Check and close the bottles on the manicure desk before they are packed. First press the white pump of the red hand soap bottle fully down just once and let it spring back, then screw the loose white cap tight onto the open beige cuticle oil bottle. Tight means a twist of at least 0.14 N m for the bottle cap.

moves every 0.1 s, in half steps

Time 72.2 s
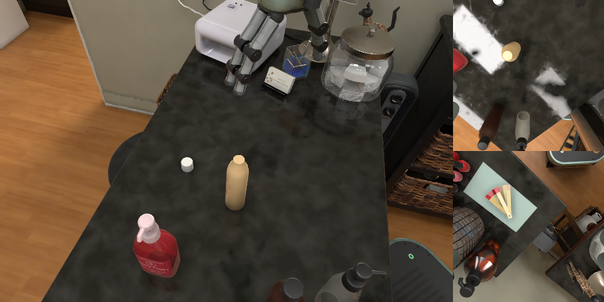C551 R699564450499600499413498451126t500425646i512574647m488574647e747483390 L516572346504600495584499554126t500575645i512426647m488426647e548508272

R504500498 L504498498
hold
L501498497500498500500
L498496496501494502500
L494496497501488502500
L491494496502484504500
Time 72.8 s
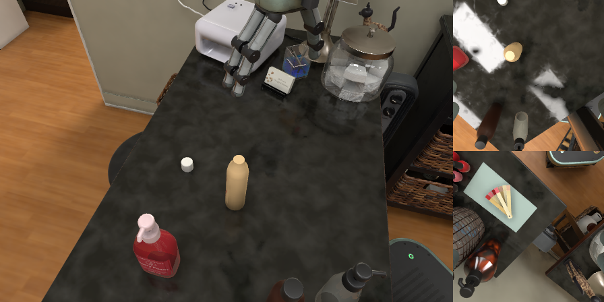C551 R699564450499600499413498451126t500425646i512574647m488574647e747483390 L515572345504600496581499559126t500575645i512426647m488426647e547508271

L488494495504480503500
L486494494504476503500
L482494492504472503500
L479494491505468504500
L477494492505464504500
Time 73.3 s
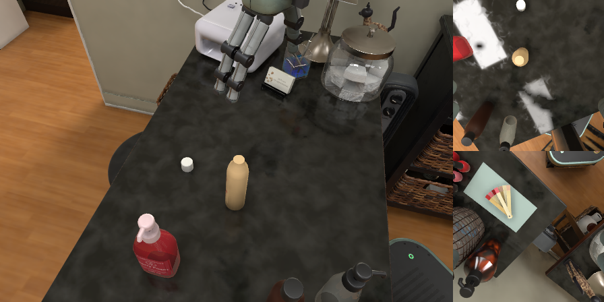C551 R699564450499600499413498451126t500425646i512574647m488574647e747483390 L509571343502600501563498578126t500575645i512426647m488426647e546513269

L474494489505458504500
L471492488506454503500
L470494486508454502500
L466494484508450502500
L464496483508444502500
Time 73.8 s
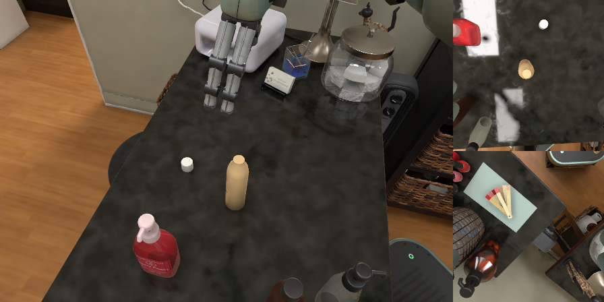C551 R699564450499600499413498451126t500425646i512574647m488574647e747483390 L501570339498600508523493597126t500575645i512426647m488426647e544520266

L466498482508442502500
L466500482510440502500
L466500482511438499500
L466502479511434499500
L465506478511432499500
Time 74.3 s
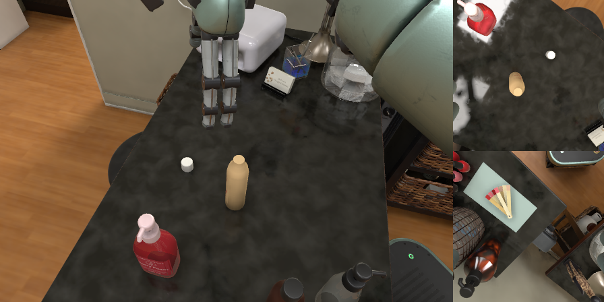C551 R699564450499600499413498451126t500425646i512574647m488574647e747483390 L491571334492599514466484593126t500575645i512426647m488426647e541529264

L465508478512432496500
L465510478512428496500
L470512477512428496500
L471516479511426494500
L472518481511428494500
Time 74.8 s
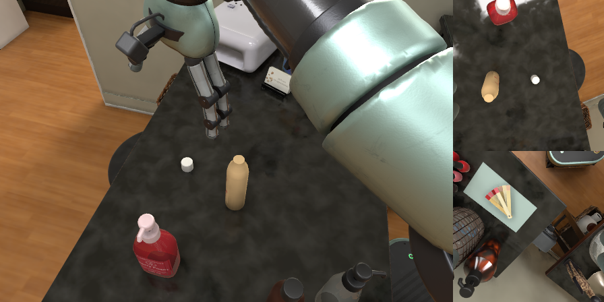C551 R699564450499600499413498451126t500425646i512574647m488574647e747483390 L483575329486598517416479549126t500575645i512426647m488426647e539539265

L475518479511430494500e491542509
L478522480511428492500e490554512
L479524482511428492500e492544515
L481524485510432493500e493536513
L486526487509434491500e494536514
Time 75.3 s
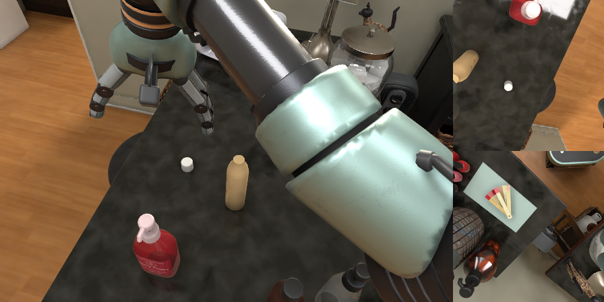C551 R699564450499600499413498451126t500425646i512574647m488574647e747483390 L476581327483597517402485486126t500575645i512426647m488426647e537550267

R504498500 L489526488509434491500e496534518
L490528490507434492500e494538519
L491526491504438491500e494538519
L494526492506442490500e495534521
L494526494504444491500e496534518
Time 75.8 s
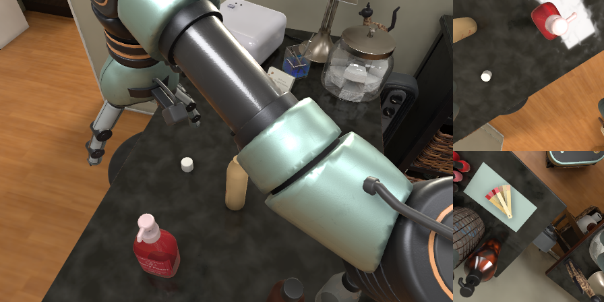C551 R699564450499600499413498451126t500425646i512574647m488574647e747483390 L473589326483598513425496433126t500575645i512426647m488426647e536558272

L498526496502448492500
L499522498502452492500
L500522500503454494500
L502520499502458495500
L502518499502464495500
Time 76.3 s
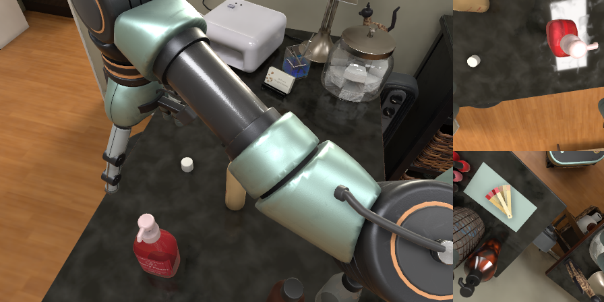C551 R699564450499600499413498451126t500425646i512574647m488574647e747483390 L471595327485599508460502409126t500575645i512426647m488426647e535564276

L503516501502466495500
L505514502500470496500
L505510502500476496500
L504508500500480496500
L504506500501484497500
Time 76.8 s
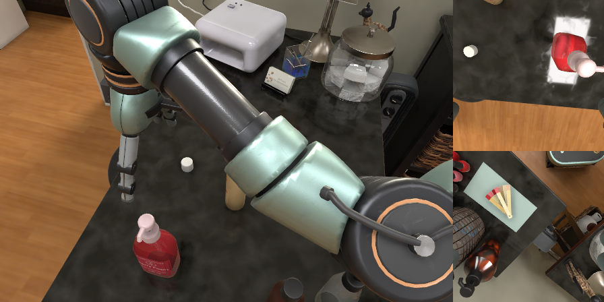C551 R699564450499600499413498451126t500425646i512574647m488574647e747483390 L471599328488599505483503402126t500575645i512426647m488426647e535568280

L504504500499488498500
hold
L504500500500498500500
hold
hold
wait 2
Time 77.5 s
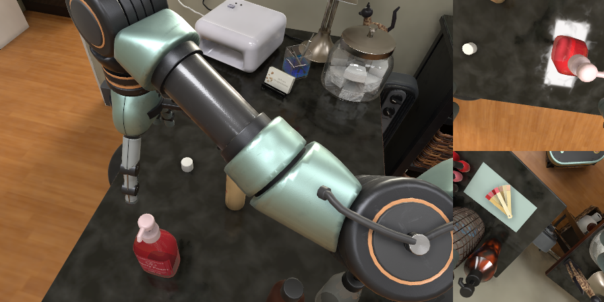C551 R699563450499600499413498451126t500425646i512574647m488574647e747483390 L471599328489599505487503401126t500575645i512426647m488426647e535568280

hold
L508496498
hold
L505496497
hold
hold
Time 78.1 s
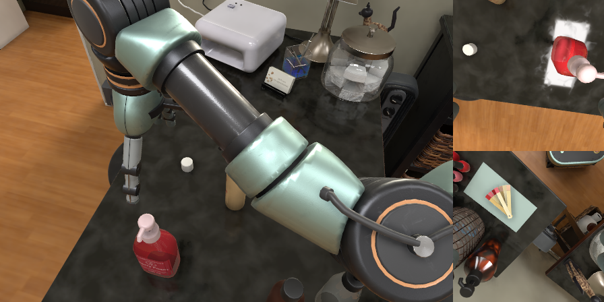C551 R699563450499600499413498451126t500425646i512574647m488574647e747483390 L471599328489599505487503401126t500575645i512426647m488426647e535568280

L505506497
L509516495
L512528493
L512536493
L511542494
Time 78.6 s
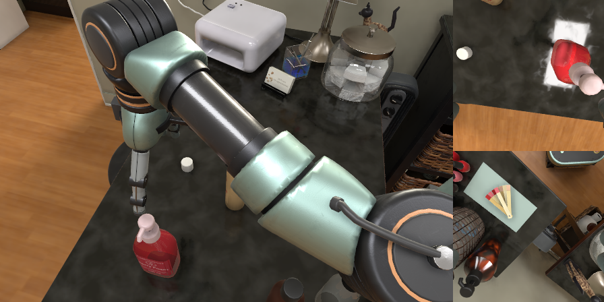C551 R699563450499600499413498451126t500425646i512574647m488574647e747483390 L473606327489599504487503401126t500575645i512426647m488426647e536567275

L507540496
L505536497
L504532500
L504528503
L504526503
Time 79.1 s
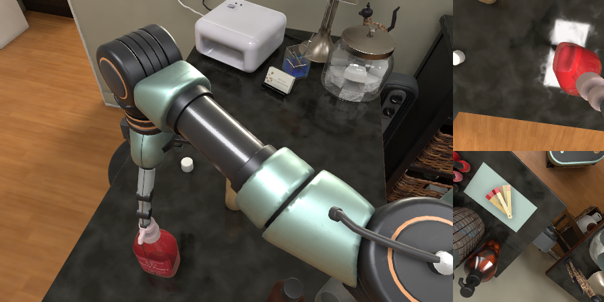C551 R700564450499600499413498451126t500425646i512574647m488574647e747483390 L473615327488599504487502401126t500577645i512426647m488426647e537568273

L504524503
L502524504t500497501
Lt500496502
Lt500494503
Lt500493503
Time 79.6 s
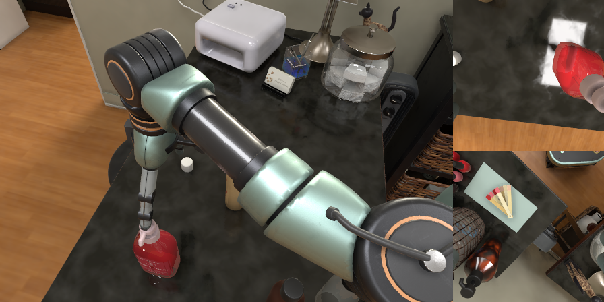C551 R700564450498600499413498451126t500425646i512574647m488574647e747483390 L474617328487599502487500401126t500580643i512426647m488426647e537571275

Lt500492504
Lt500491504
Lt500491504
Lt500490504
Lt500490504
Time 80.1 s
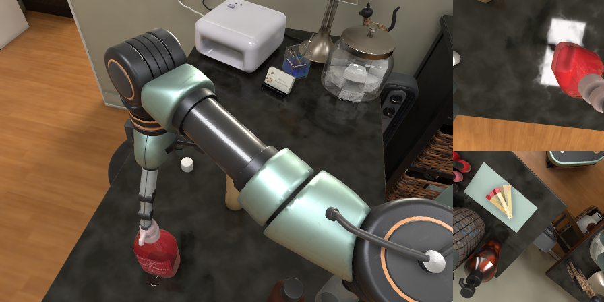C551 R700564450498600499413498451126t500425646i512574647m488574647e747483390 L474617327487599501487500401126t500578644i512426647m488426647e537571275

Lt500489504
hold
Lt500489504
hold
Lt500489504
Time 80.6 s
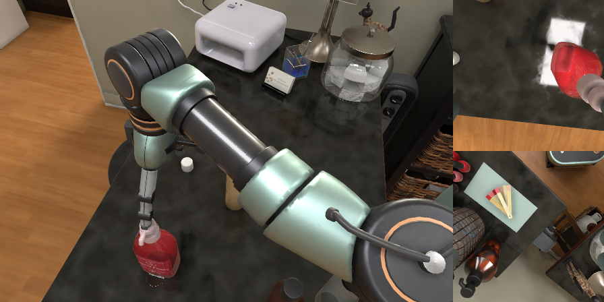C551 R700564450498600499413498451126t500425646i512574647m488574647e747483390 L474617327487599501487499401126t500577645i512426647m488426647e537571275

hold
Lt500488505
hold
hold
L502516504t500488504
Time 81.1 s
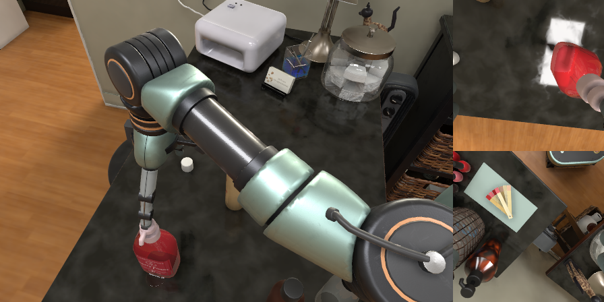C551 R700564450498600499413498451126t500425646i512574647m488574647e747483390 L474617327487599501487499401126t500576645i512426647m488426647e537571275

L502512504t500489502i500504500m500504500
L501490502t500485501i500512500m500512500
L500464500t500486501i500512500m500512500
L500442513t500487501i500511500m500511500
L505434531505502497500t500491500i500511500m500511500
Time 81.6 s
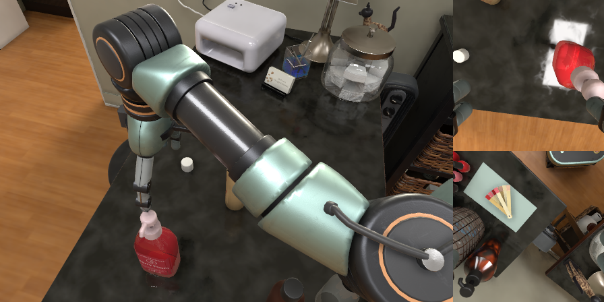C551 R699563450499600499413498451126t500425646i512574647m488574647e747483390 L473608329488599504487502401105t500562646i512440647m488440647e536569276

L513464563502506499500t500494500i500511500m500511500
L518506593500508500500t500495500i500511500m500511500
L517544604498508496500t500494500i500511500m500511500
L511568594495508496500t500493500i500511500m500511500
L511582580495508498500t500492500i500511500m500511500
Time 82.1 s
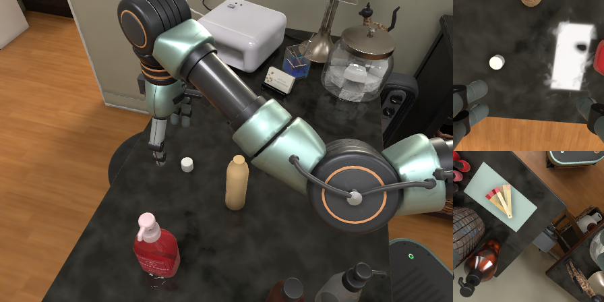C551 R699564450499600499413498451126t500425646i512574647m488574647e747483390 L476617352492600503480501402080t500553646i512456647m488456647e537582302

L511586571497508499500t500491500i500510500m500510500
L512590566497508499500t500491500i500505500m500505500
L512592561497508499500t500491500i500504500m500504500
L510582544497506499500t500491500
L506562524t500500499i500504499m500504499
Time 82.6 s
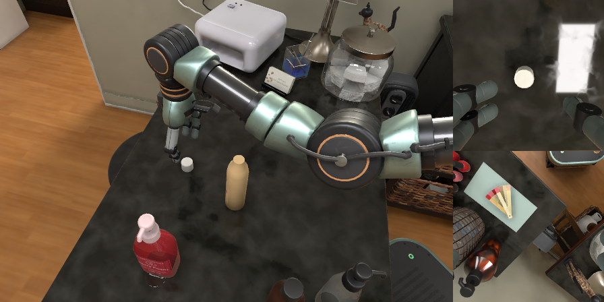C551 R699564450499600499413498451126t500425646i512574647m488574647e747483390 L479640367494600500473498404059t500540646i512464647m488464647e543588321

L502534508t500491498i500510498m500510498
Lt500498500i500501500m500501500
L504498498t500488498i500506499m500506499
Lt500500501i500495501m500495501
hold
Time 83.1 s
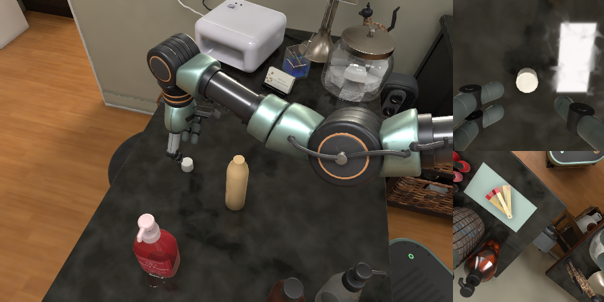C551 R699563450499600499413498451126t500425646i512574647m488574647e747483390 L478643368494600500474499404048t500534645i512468646m488468646e544589322

L502510499t500504501
L504526498
L505544497
L504556498
L504552500
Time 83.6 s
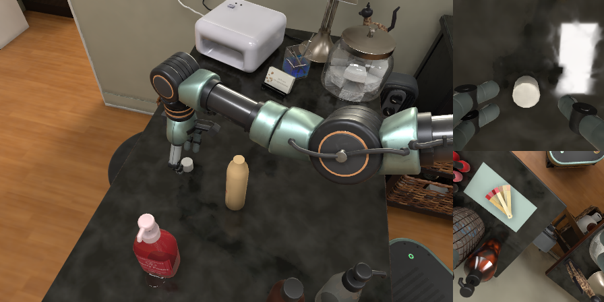C551 R699563450499600499413498451126t500425646i512574647m488574647e747483390 L478654368494600500474499404055t500537646i512465647m488465647e545589324

L504538500
L504518498
L504504498
hold
hold
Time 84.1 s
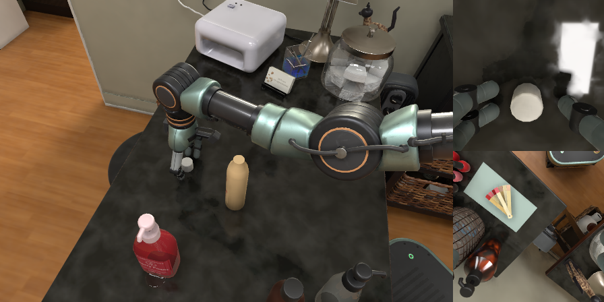C551 R699563450499600499413498451126t500425646i512574647m488574647e747483390 L479658368494600500474499404055t500537646i512465647m488465647e545589325

Lt500492500i500508500m500508500
Lt500488500i500512500m500512500
Lt500488500i500512500m500512500
Lt500487500i500512500m500512500
Lt500487500i500512500m500512500
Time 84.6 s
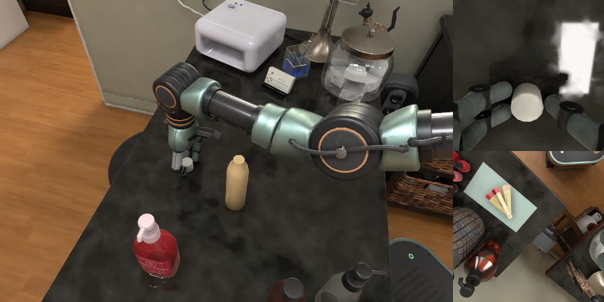C551 R699563450499600499413498451126t500425646i512574647m488574647e747483390 L479658368494600500474499404027t500522646i512478647m488478647e545589325

Lt500495499i500503499m500503499
Lt500490496i500508497m500508497
Lt500480490i500516493m500515493
Lt500473486i500522491m500522491
hold
